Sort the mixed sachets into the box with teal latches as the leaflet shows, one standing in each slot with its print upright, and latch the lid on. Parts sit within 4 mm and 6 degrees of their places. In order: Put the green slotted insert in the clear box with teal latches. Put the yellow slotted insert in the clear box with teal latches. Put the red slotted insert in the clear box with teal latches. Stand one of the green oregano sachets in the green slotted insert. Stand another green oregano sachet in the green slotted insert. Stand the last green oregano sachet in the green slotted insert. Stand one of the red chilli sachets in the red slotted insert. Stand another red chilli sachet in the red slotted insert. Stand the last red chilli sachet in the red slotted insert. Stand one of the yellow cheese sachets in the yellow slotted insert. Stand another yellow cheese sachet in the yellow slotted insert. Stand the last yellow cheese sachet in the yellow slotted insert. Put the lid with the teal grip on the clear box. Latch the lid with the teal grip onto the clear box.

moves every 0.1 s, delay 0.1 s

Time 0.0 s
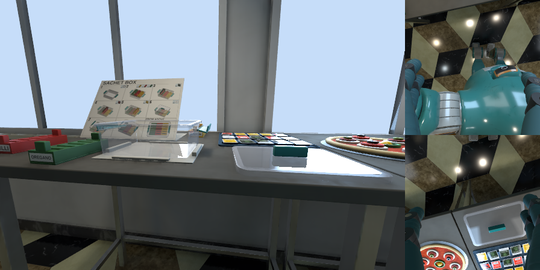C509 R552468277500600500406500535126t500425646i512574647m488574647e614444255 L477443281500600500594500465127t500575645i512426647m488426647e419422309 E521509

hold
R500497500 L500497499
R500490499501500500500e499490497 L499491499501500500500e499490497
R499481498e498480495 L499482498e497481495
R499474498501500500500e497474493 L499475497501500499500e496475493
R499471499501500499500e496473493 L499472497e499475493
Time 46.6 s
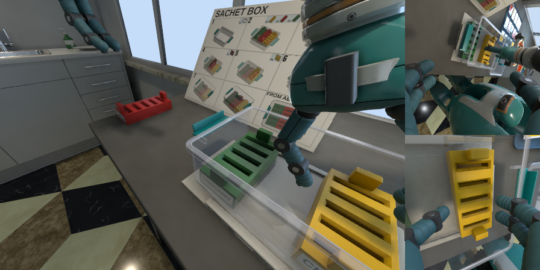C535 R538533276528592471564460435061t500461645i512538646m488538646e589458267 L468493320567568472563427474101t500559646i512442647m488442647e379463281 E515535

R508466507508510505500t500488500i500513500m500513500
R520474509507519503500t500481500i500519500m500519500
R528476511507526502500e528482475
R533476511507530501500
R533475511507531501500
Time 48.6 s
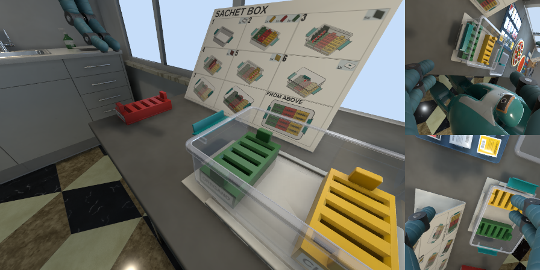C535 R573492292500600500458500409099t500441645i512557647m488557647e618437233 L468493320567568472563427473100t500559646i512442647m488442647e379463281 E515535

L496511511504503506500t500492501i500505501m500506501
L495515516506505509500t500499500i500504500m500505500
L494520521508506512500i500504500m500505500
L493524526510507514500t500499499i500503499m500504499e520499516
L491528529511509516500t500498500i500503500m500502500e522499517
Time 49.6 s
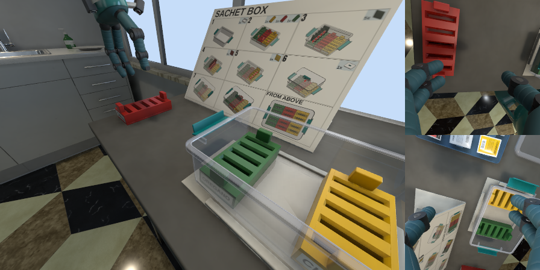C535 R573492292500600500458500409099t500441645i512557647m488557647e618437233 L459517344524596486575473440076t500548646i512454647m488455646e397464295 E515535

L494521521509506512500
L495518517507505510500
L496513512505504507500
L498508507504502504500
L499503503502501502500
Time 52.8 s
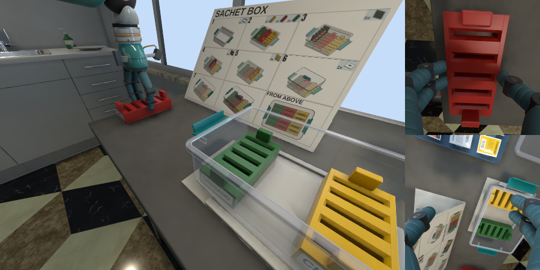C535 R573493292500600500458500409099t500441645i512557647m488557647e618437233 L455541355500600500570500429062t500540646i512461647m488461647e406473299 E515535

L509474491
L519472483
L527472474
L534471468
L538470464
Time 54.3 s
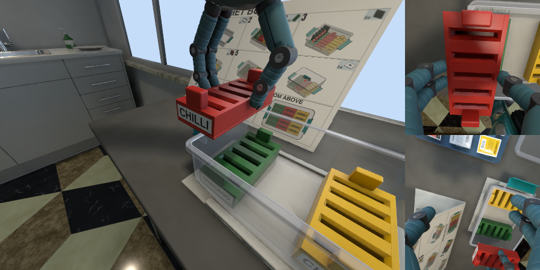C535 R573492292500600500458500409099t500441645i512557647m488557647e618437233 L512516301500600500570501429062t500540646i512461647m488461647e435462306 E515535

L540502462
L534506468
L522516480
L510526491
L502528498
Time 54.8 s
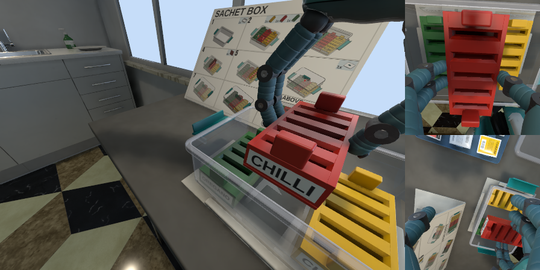C535 R573492292500600500458500409099t500441645i512557647m488557647e618437233 L529521286499600500570501429062t500540646i512461647m488461647e456463304 E515535

L500523500
L500519500
L500515500
L499509500
hold
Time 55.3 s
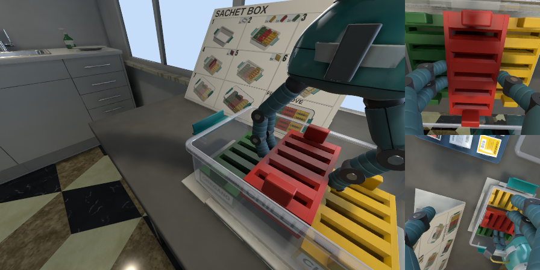C535 R573492292500600500458500409099t500441645i512557647m488557647e618437233 L529532285500600500570500429062t500540646i512461647m488461647e457470304 E515535

hold
hold
L501500500
L501502501
L500505501
L500508500
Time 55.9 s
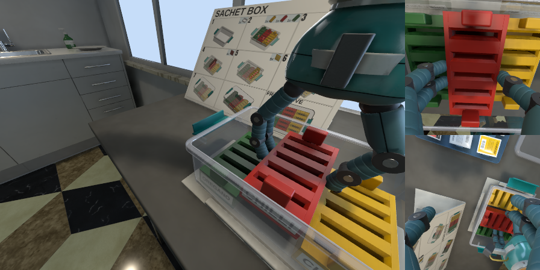C535 R573492292500600500458500409099t500441645i512557647m488557647e618437233 L529533285500600500570500429062t500540646i512461647m488461647e457471304 E515535

L500509499
L500510499
L500509500
L500508501t500490499i500508499m500508499
Lt500497500i500503500m500503500
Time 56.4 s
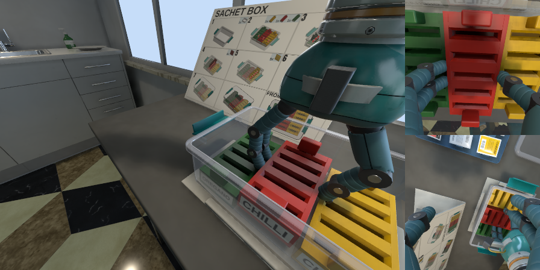C535 R573492292500600500458500409099t500441645i512557647m488557647e618437233 L529538285500600500570500429062t500540646i512461647m488461647e457474303 E515535

L500502500t500501500i500499500m500499500
Lt500502500i500498500m500498500
Lt500503500i500496500m500496500
R500500500 Lt500503500i500495500m500495500
Lm500495500
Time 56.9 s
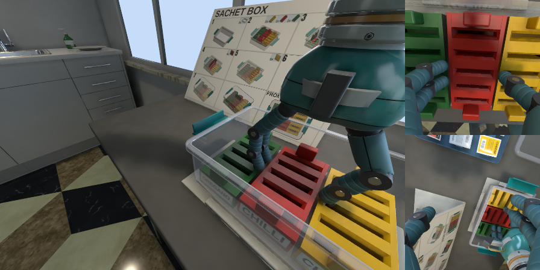C535 R573493292500600500458500409099t500441645i512557647m488557647e618437233 L530538285500600500570500429068t500544646i512460647m488459647e457474303 E515535

Lt500502500i500495501m500495500
Li500495501
hold
Li500495501m500500501
Lm500501500
L499501501i500495500
L499495501
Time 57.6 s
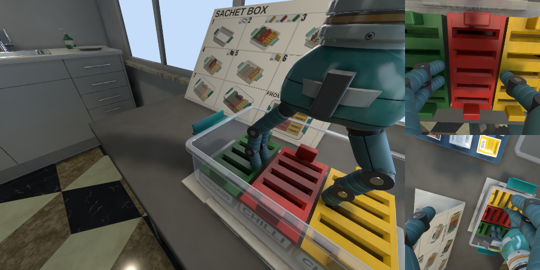C535 R573492292500600500458500409099t500441645i512557647m488557647e618437233 L530538285500600501570501429074t500546646i512456647m488455647e457474303 E515535

L499487501
L500474500i500501500
L499467500500499499500t500496500i500503500m500504500
L491466505498498497500t500489500i500511500m500512500
L480469511496497495500t500489500i500511500m500512500
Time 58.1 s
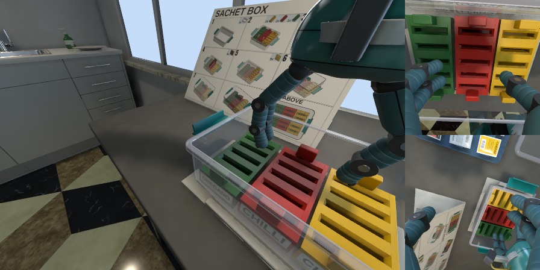C535 R573492292500600500458500409099t500441645i512557647m488557647e618437233 L529529286501600500571500429074t500545646i512453647m488456647e456469304 E515535

L468473518493495491500t500489500i500511500m500512500
L459477523491493487500t500488500i500512500m500512500
L453478528489492485500t500487500i500512500m500512500
L450477529489492485500t500487500i500513500m500512500
L449476529489492485500i500514500m500511500
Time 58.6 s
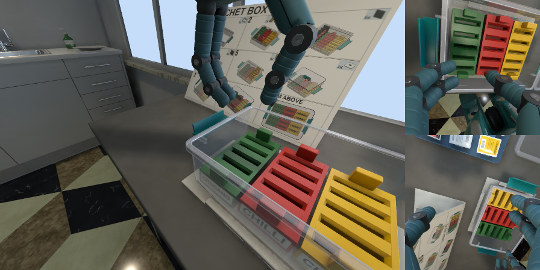C535 R573492292500600500458500409099t500441645i512557647m488557647e618437233 L512514295520597489576477439038t500527646i512471647m488474647e426467305 E515535

L449476528489492484500t500494500i500508500m500506500
L449477528489491484500t500495499i500507499m500505499
L451478527489492485500t500496499i500503499
L456480525490493486500t500493497i500505498m500505498
L461482523491493488500t500498499i500502499m500501500
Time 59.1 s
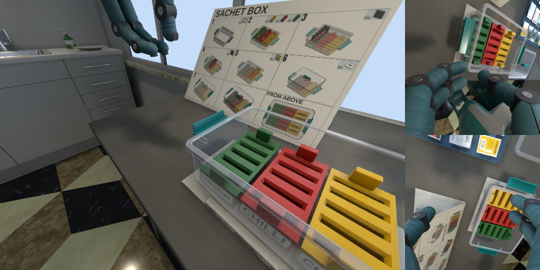C535 R573492292500600500458500409099t500441645i512557647m488557647e618437233 L483500311552581475571442460014t500515645i512484647m488486646e391469291 E515535

L467485519493494490500t500501501i500501501
L474489515494496492500i500500501
L482493510496498494500t500502501
L489495506497498497500
L495497503
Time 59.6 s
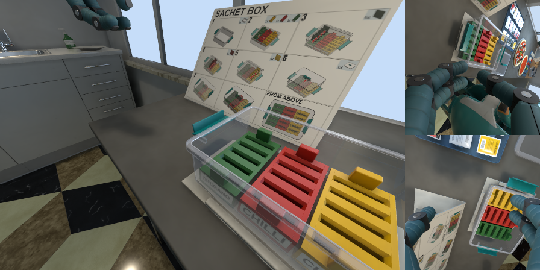C535 R573492292500600500458500409099t500441645i512557647m488557647e618437233 L469493319567569472563428472012t500515646i512486647m488486646e380469282 E515535

hold
hold
hold
R495504497500502500500t500507500i500496500m500496500 L500500500500500499500
R490509494500504500500t500514500i500488500m500488500e499498500
R483517490500505500500i500488500m500488500 L500501500500500500500
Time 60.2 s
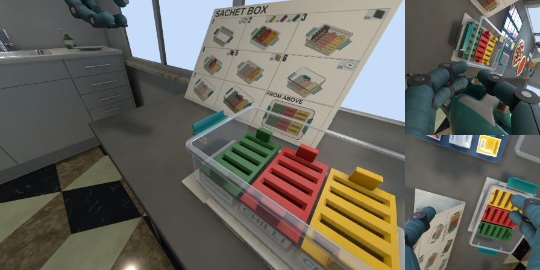C535 R572493292500600500457500410097t500442645i512557646m488557646e618437233 L468492320567568472563427474012t500515645i512486647m488486646e379469282 E515535

R477521486500507500500i500488500m500488500
R472528482499509500500t500503500i500488500m500488500
R469530480500511500500t500503500i500488500m500488500
R467532478500511500500t500505500i500488500m500488500
R466533477500511501500t500507500i500488500m500488500
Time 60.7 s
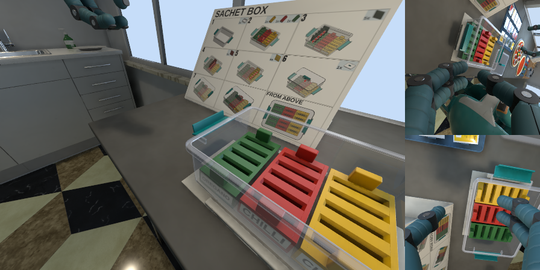C535 R559505284500600500444500417066t500455646i512538647m488538647e617439237 L468493320567568472563427474012t500515645i512486647m488486646e380469282 E515535

R468531479500511501500t500511500i500495500m500495500
R470530482500510500500t500512500i500495500m500495500
R477529486500507500500t500508500i500499500m500499500e488510519
R486528491500505501500t500502499i500495499m500495499e492511514
R494528495t500503500i500498500m500498500
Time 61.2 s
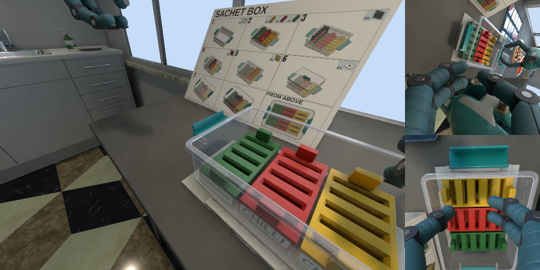C535 R544522273501600500430500428042t500469646i512528647m488528647e611445247 L468493320567568472563427474012t500515645i512486647m488486646e380469282 E515535

R499529498t500503500i500498500m500498500
R500523501t500508498i500496499m500496499
R500517501t500501500i500499500m500499500
R500509500t500500501i500501500m500501500 L500500500
Ri500502501m500502501
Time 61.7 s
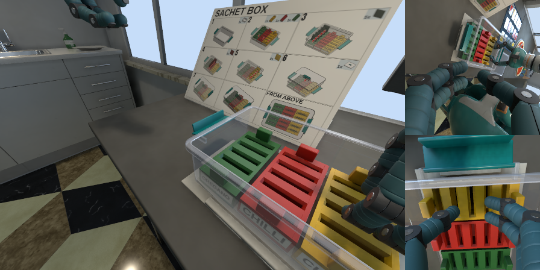C535 R542535272500600500429500430032t500475644i512523646m488523646e609452251 L468492320567568472563427473012t500515645i512486647m488486646e379469282 E515535

hold
hold
R500504501
R500509502
R500510501
R500508500
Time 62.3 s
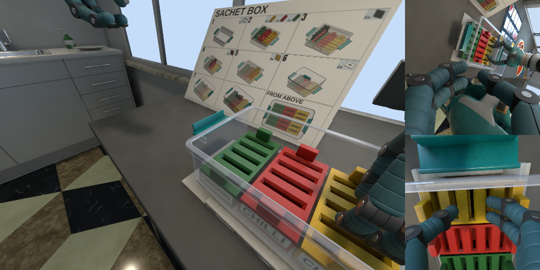C535 R542538273500600500429500430036t500473646i512526647m488526647e609454252 L468493320567568472563427474012t500515645i512486647m488486646e380469282 E515535

hold
hold
R499501501t500499500
R498501502
R498501503i500501500
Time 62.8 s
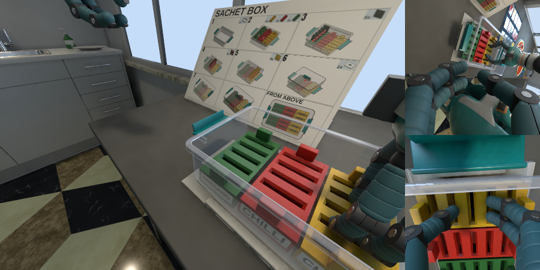C535 R542540273500600500429500430034t500474646i512525647m488525647e609455252 L468493320567568472563427474012t500515645i512486647m488486646e379469282 E515535

R498501503t500499500
hold
R499499501m500501500
R500493501
R500484500
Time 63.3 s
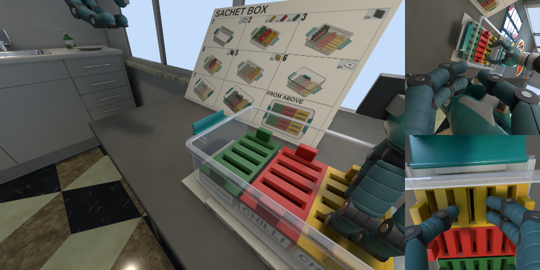C535 R541539274500600500429500430035t500473645i512525647m488526647e608455253 L468493320567568472563427474012t500515645i512486647m488486646e380469282 E515535

R500473500
R500467500t500496500i500504500m500504500e500477493
R502468502500504499500t500487500i500513500m500512500
R503474504500510500500t500480500i500520500m500520500
R506485508499518500500t500475500i500525500m500525500
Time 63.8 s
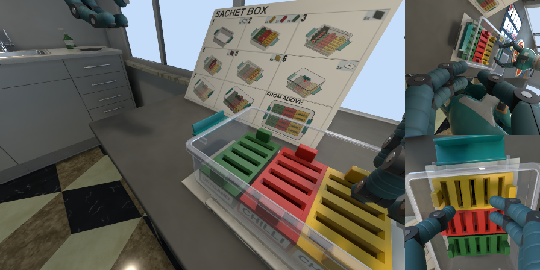C535 R541526274500600501427501431045t500469646i512530647m488530647e609447250 L468493320568568472563427473012t500515645i512486647m488486646e380469282 E515535

R508493511499525500500t500476500i500526500m500527500
R509496513500528500500t500476500i500526499m500526499
R510496513500530500500t500485500i500518499
R510496513500531500500t500491500m500509499
R510496513500531500500t500494499e500494498
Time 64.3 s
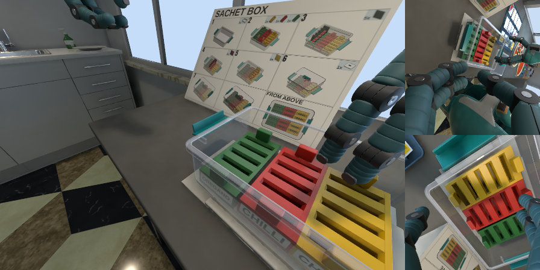C535 R545521280500600500405500470119t500432646i512568647m488568647e611444247 L468493320567568472563427474012t500515645i512486647m488486646e380469282 E515535

R509496514500531500500 Le499497499
R509496514500530500500t500499499
R509495513500528499500
R507497510500525500500e498494500
R502499506500518500500e488472500
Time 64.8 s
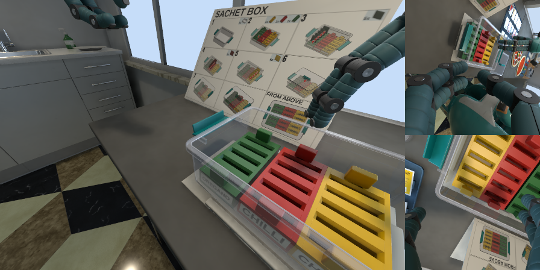C535 R551519287500600500403500525126t500428645i512571646m488571646e611442246 L468493320567568472563427474012t500515645i512486647m488486646e379468282 E515535

R503499505500512500500e477451498
R504497505500509500500e474451497
R504498504500509500500e478465498
R503499503500507500500e482476499
R503499503501505500500e486483499
